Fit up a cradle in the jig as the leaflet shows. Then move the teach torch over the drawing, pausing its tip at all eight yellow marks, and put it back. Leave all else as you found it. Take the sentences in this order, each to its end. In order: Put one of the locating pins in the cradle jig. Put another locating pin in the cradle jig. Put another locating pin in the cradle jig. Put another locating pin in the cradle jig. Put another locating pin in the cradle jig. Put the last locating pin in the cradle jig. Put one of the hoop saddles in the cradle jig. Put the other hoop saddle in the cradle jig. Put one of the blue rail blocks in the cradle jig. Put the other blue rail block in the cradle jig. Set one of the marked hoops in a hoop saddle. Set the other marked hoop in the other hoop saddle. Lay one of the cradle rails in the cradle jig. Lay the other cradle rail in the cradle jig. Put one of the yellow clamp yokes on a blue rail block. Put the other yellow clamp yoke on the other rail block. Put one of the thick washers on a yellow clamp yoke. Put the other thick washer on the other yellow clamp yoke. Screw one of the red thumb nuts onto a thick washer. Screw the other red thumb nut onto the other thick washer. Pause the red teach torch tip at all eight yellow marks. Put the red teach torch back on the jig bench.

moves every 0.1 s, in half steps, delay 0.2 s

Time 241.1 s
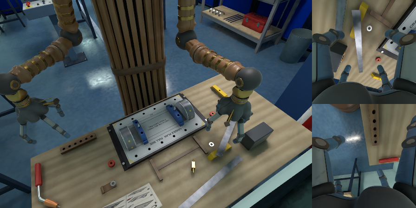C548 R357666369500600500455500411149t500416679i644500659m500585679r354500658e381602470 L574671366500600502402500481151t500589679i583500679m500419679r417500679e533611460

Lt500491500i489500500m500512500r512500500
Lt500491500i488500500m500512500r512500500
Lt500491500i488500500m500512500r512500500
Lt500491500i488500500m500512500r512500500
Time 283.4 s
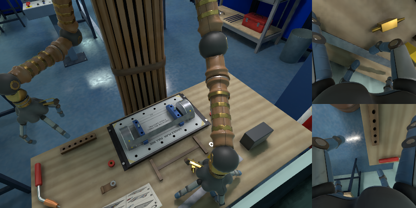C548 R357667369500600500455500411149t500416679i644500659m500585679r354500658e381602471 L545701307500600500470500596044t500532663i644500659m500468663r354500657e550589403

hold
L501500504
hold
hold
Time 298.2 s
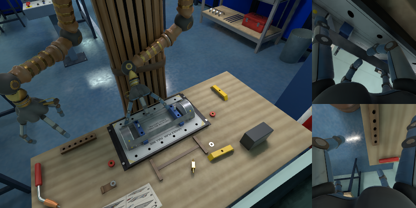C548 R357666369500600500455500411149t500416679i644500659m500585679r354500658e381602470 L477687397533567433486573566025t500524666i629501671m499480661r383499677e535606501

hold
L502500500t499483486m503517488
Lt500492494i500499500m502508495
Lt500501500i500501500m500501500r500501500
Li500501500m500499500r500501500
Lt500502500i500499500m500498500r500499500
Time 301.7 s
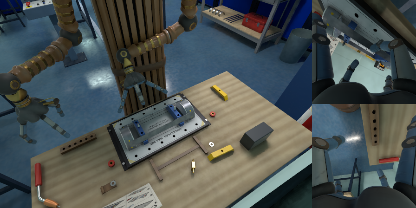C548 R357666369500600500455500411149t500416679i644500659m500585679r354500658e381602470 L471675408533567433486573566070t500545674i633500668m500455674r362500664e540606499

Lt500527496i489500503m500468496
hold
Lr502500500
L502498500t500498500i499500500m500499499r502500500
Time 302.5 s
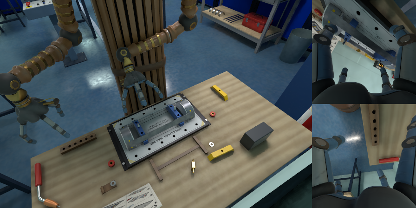C548 R357667369500600500455500411149t500416679i644500659m500585679r354500658e381602470 L472670408533568435479573565182t500599679i602500680m500398680r398500680e541605502

L580444447500464537500t500495500i490500500m500511500r511500500
L587462442499460539500t500495500i489500500m500512500r512500500
L587480442500458537500t500494500i489500500m500512500r512500500
L583492445500458535500t500493500i489500500m500512500r512500500
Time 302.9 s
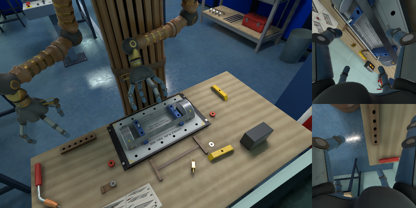C548 R357666369500600500455500411149t500416679i644500659m500585679r354500658e381602470 L488658398529578444444561556160t500592679i589500679m500412679r412500679e542601511

L580496447500456535500t500492500i489500500m500512500r512500500e478502499
L580498449502454533500t500492500i488500500m500512500r512500500e474508488
L580498449503454531500t500492500i488500500m500512500r512500500
L579498451505452532500t500491500i488500500m500512500r512500500
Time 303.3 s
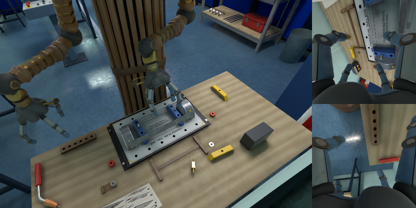C548 R357666369500600500455500411149t500416679i644500659m500585679r354500658e381602470 L504657387525585453417544535138t500583679i577500679m500425679r425500679e538601512

L577496452505452530500t500491500i488500500m500512500r512500500
L576496454506452528500t500490500i488500500m500512500r512500500
L577498452506450526500t500488500i488500500m500512500r512500500
L577498450509450525500t500488500i488500500m500512500r512500500
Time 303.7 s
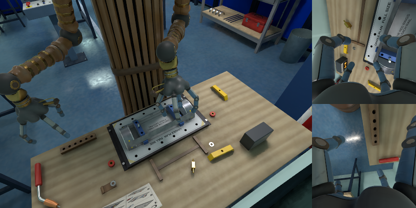C548 R357667369500600500455500411149t500416679i644500659m500585679r354500658e381602470 L523657375518592466402518497109t500570679i561500679m500442679r442500679e528606501

L577500450509448523500t500488500i487500500m500512500r512500500
L578500446510448521500t500488500i488500500m500505500r505500500
L581500445510448519500t500488500i494500500m500505500r505500500
L585498444512448519500t500488500i496500500m500504500r504500500
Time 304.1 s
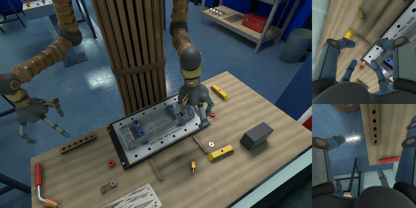C548 R357667369500600500455500411149t500416679i644500659m500585679r354500658e381602470 L540658364512597478409502459079t500554679i545500679m500455679r455500679e526610481

L585508444512446517500t500497499i493500498m500507498r507500498
L587522444513446515500t500499500i499500500m500501500r501500500
L579544453512450511500t500499500i499500500m500501500r500501500
L566566462512454509500t500490497i489500496m500511496r510500496
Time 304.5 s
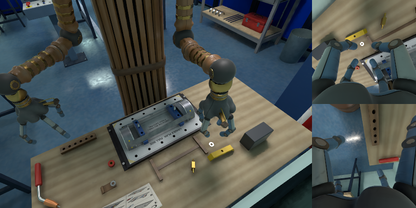C548 R357667369500600500455500411149t500416679i644500659m500585679r354500658e381602470 L556660353506599490430497429066t500545678i539500678m500460678r460500678e530611463

L544574477509462506500t500500501i501500500m500499500r499500500
L523566489505472503500t500501501i502500501m500499501r499500501
L506542499502486500500t500501501i507500502m500494502r494500502
L500514502500496500500r497500501
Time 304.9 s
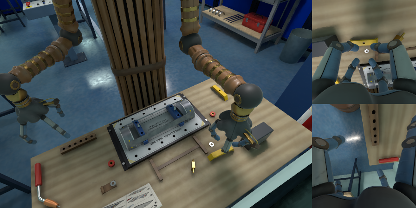C548 R357666369500600500455500411149t500416679i644500659m500585679r354500658e381602470 L569674345500600500457500410059t500542678i536500677m500463677r463500677e536609445

Lt500499500
hold
hold
L502512500
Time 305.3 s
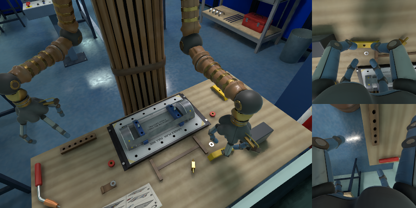C548 R357666369500600500455500411149t500416679i644500659m500585679r354500658e381602471 L569678345500600501461501408063t500541679i541500679m500459679r459500679e537608443

L500526500498500500500
L500538500
L500546500
L500548500
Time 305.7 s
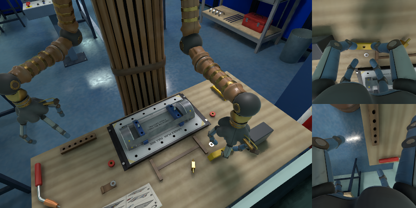C548 R357666369500600500455500411149t500416679i644500659m500585679r354500658e381602470 L569683345500600501461501408063t500541679i541500679m500459679r459500679e537609443

L500546502
L501538502
L501528502
L501516502
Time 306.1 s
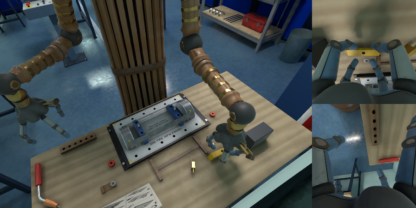C548 R357666369500600500455500411149t500416679i644500659m500585679r354500658e381602470 L569693344500600501461501408063t500541679i541500679m500459679r459500679e537608442

hold
hold
Lt500499500i499500500r501500500
Lt500495500i495500500m500504500r504500500
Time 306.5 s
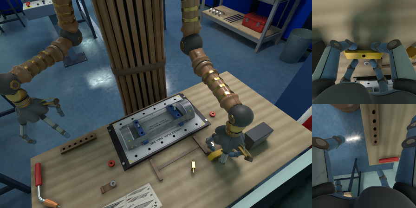C548 R357666369500600500455500411149t500416679i644500659m500585679r354500658e381602470 L569696344500600500461500408063t500541679i541500679m500459679r459500679e537608442

hold
Lt500495500i495500500m500504500r504500500
Lt500495500i495500500m500504500r504500500
Lt500495500i495500500m500504500r504500500
Lt500495500i495500500m500504500r504500500
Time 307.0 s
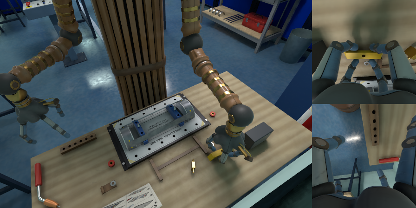C548 R357666369500600500455500411149t500416679i644500659m500585679r354500658e381602470 L569696344500600500461500408053t500535679i536500679m500463679r463500679e537608442

Lt500495500i495500500m500504500r505500500
Lt500495500i495500500m500504500r505500500
Lt500495500i495500500m500505500r505500500
Lt500501500i495500500m500499500r499500500
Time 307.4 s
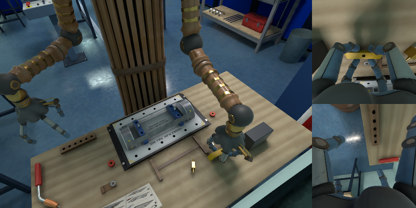C548 R357666369500600500455500411149t500416679i644500659m500585679r354500658e381602470 L569696344500600500461500408043t500530679i531500679m500467679r467500679e537608442

Lt500498499i497500499m500503499r503500499
Lt500491495i488500494m500513494r513501494
Lt500484492i480499489m501522489r522501489
Li480498489r521501489
Lr520504489
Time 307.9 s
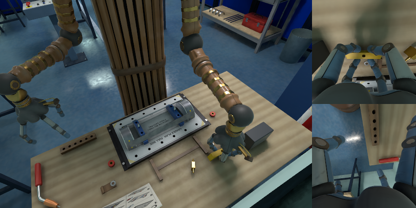C548 R357667369500600500455500411149t500416679i644500659m500585679r354500658e381602470 L569696344500600500461500408037t500527679i526501679m499470678r470499679e537608442

Li484495491m505517492r519506491
Lt500487493r519507490
L500494502t500486493i483494490m505517491r519508490
Li482493490m505518491r520509490
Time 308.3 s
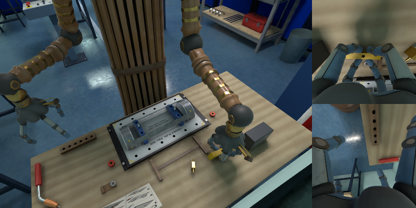C548 R357666369500600500455500411149t500416679i644500659m500585679r354500658e381602470 L569696344500600500461500408031t500525677i523503677m497474677r473496677e537608442

Lm506518490r520509489
Lt500485492i482492490m506519490r521510489
hold
L501490502
L499470504500502500500i482491490m507519490r521512489
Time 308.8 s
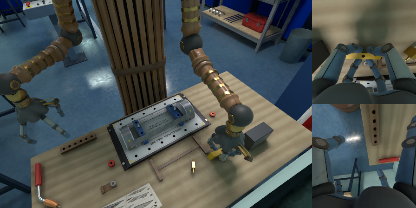C548 R357666369500600500455500411149t500416679i644500659m500585679r354500658e381602470 L569696344500600500461500408031t500524678i523503677m497474677r473497677e537608442

L490454508500508500500
L465450517500516500500
L437456522500524500500t499485492i482490490m508519490r521513488
L413464529500532500500
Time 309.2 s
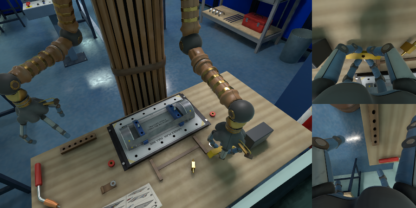C548 R357666369500600500455500411149t500416679i644500659m500585679r354500658e381602470 L565688346500600500455500411031t500525678i523503677m497474677r473497677e535609446

L400470534502538500500
L397468536502542500500t499485492i482489490m509518490r521515488
L400462534500544502500
L400460532500548502500
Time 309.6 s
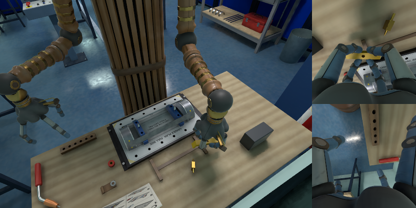C548 R357666369500600500455500411149t500416679i644500659m500585679r354500658e381602470 L547681352501600500435500424031t500525678i523503677m497474677r473497677e532610454

L398458532502550500500t499485492i482488490m510518491r521515488
L396460533502550500500
L393462535501550502500
L393470537501550502500t499485492i482487489m511519490
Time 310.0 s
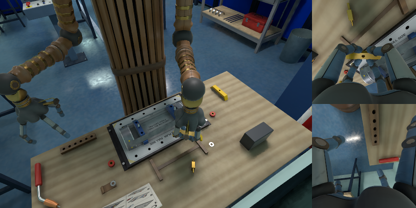C548 R357667369500600500455500411149t500416679i644500659m500585679r354500658e381602470 L524672358501600499412500453031t500525678i523503677m497474677r473497677e528611462

L395476537501548502500
L395486535500546502500
L395492535500544500500
L397498536500542500500t499485492i482486490m512519490
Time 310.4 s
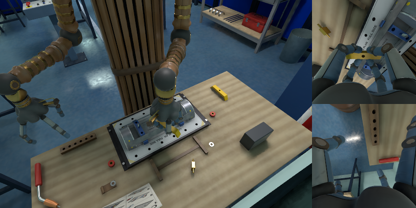C548 R357667369500600500455500411149t500416679i644500659m500585679r354500658e381602470 L500667366500600500401500489031t500525678i523502677m497474677r473497677e527611466

L400502534501538502500
L406504532501532502500
L422506527500524502500t499485492i482485489m513519490
L450514519500514502500t499485492
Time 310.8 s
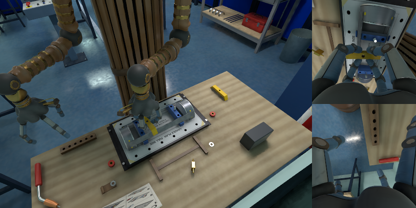C548 R357667369500600500455500411149t500416679i644500659m500585679r354500658e381602470 L476667373500600500402500520031t500525678i523502677m497474677r473497677e525611465

L475518511500506502500t499485492m514519490
L493508504t499485492m514519489
Lt499485492
Lt498485492
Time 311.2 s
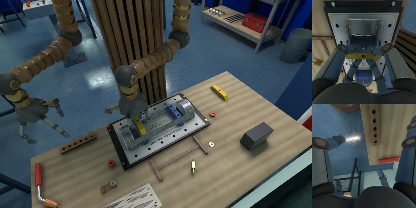C548 R357667369500600500455500411149t500416679i644500659m500585679r354500658e381602470 L466671376500600500405500530031t500524678i523502677m498474677r473497677e524611463

L501498502t498485492m515519489
Lt498485492
Lt498485492
L501498502t498485492
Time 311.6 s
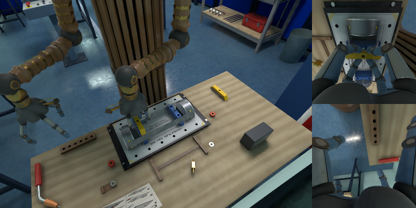C548 R357667369500600500455500411149t500416679i644500659m500585679r354500658e381602470 L466671376500600500404500529031t500524678i523502677m498474677r473497677e524611463

Lt498485492
L501498502t498485492
Lt498485492
Lt498485492
Lt498485492
L501498502500498500500t498485492
L502502500502494500500t498485492
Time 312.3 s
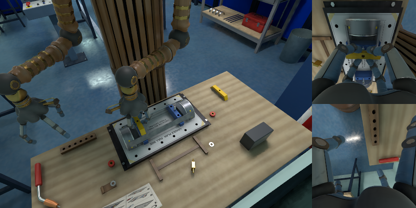C548 R357667369500600500455500411149t500416679i644500659m500585679r354500658e381602470 L466671376500600500404500529031t500524678i523502677m498474677r473497677e524611463

L500504500t498485492
L502506500t498485492
L501508502t498485492
L503508503t498485492
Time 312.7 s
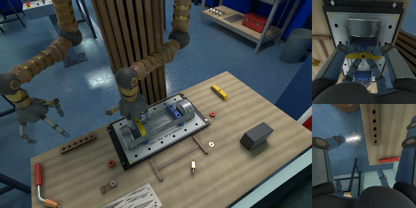C548 R357667369500600500455500411149t500416679i644500659m500585679r354500658e381602470 L466673376500600501404499527031t500524678i523502677m498474677r473497677e524611462

L503506503t498485492
L503506503t498485492
L501506502t498485492
L502508500t498485492
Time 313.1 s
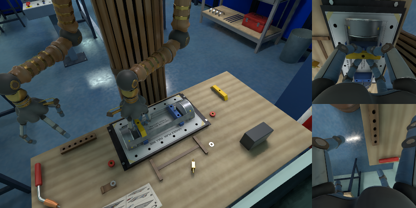C548 R357667369500600500455500411149t500416679i644500659m500585679r354500658e381602470 L466675376500600501404499527031t500524678i523502677m498474677r474497677e524611462

L502508500t498485492
L502506500t498485491
L502506500t498485491
L502506500t498485492
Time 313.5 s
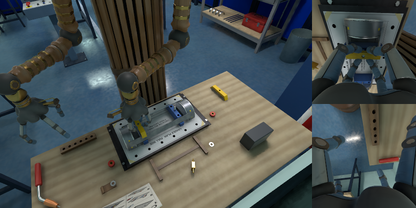C548 R357667369500600500455500411149t500416679i644500659m500585679r354500658e381602470 L466678376500600501404499527031t500524677i523502677m498474677r473497677e524611462

L502506500t498485492
L502506500t498485492
L502508500t498485492
L502508500t498485492
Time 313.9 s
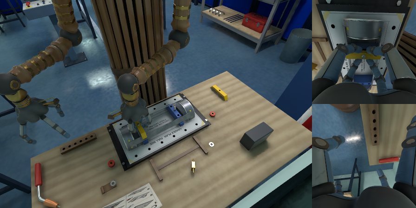C548 R357667369500600500455500411149t500416679i644500659m500585679r354500658e381602470 L466680376500600501404499527031t500524677i523502677m498474677r473497677e524611462

L502508500t498485492
L502506500t498485492
L504506501t498485492
L504508501t497485492
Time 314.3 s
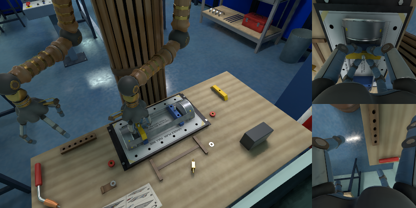C548 R357667369500600500455500411149t500416679i644500659m500585679r354500658e381602470 L466682376500600501404499527031t500525677i523502677m498474677r473497677e524611462

Lt497484492
L501496502t497485492
Lt497484491
L502498500t497484491
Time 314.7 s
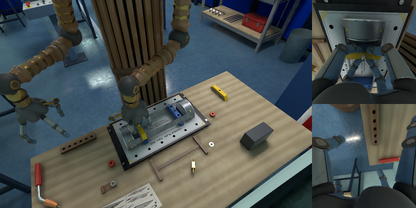C548 R357667369500600500455500411149t500416679i644500659m500585679r354500658e381602470 L466682376500600501404499527031t500525678i523502677m498474677r474497677e524611462

Lt497484491
Lt497484491
Lt497484491
L502500500t498488493i485494492m506515492r517507491
Lt499496498i495496498m504505498r506504498
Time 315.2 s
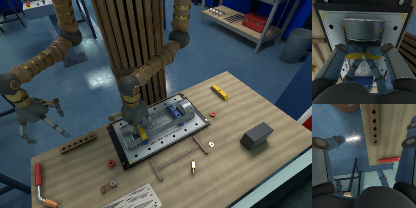C548 R357666369500600500455500411149t500416679i644500659m500585679r354500658e381602470 L466682376500600501404499527031t500525677i523503677m497474677r473497677e524611462

Lt500501500i501500500m500499500r499500500
Lt500501500i502499500
Lt500502500i502499500m501498500r499501500
Lt500502500i503499500m502497500r498501500
Lt500506500i508498501m502493501r494502500
Lt500514500i516497501m503485501r486503500
Li513498501m502488501
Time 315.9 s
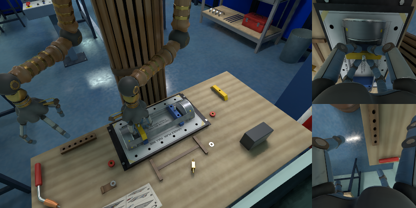C548 R357667369500600500455500411149t500416679i644500659m500585679r354500658e381602470 L466682376500600501404499527037t500528678i526503677m497471677r471496678e524611462

Lt500507501i508499501m501494501r494502501
L501494502m501499501r499501501
L503470503
L507446504
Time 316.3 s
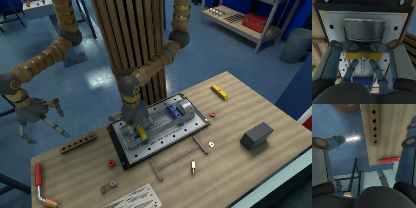C548 R357667369500600500455500411149t500416679i644500659m500585679r354500658e381602470 L466683376500600501404499527063t500541678i540501678m499458678r458499678e524611462

L529440517
L553446535
L580468552
L599490562
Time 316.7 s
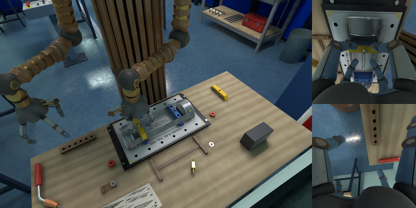C548 R357667369500600500455500411149t500416679i644500659m500585679r354500658e381602470 L470672378499600500404499527063t500541679i540501679m500459679r459500679e526611469

L608500564
L608500564
L608502564
L608506566500502498500
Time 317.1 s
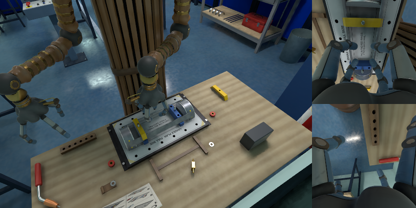C548 R357666369500600500455500411149t500416679i644500659m500585679r354500658e381602470 L492669391498600500404498527063t500541679i540501679m500459679r459500679e528609491

L608504566e513472585
L608500564e515470577
L609502562e510470570
L607504562
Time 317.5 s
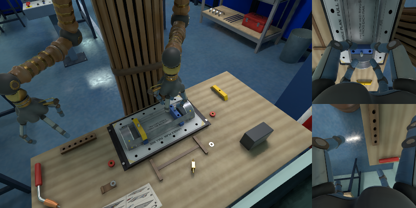C548 R357667369500600500455500411149t500416679i644500659m500585679r354500658e381602470 L515669404498600500404498528063t500541679i540501679m500459679r459500679e531602510

L605502561
L605500561500502498500
L603498559e507472549
L603500559e508474543
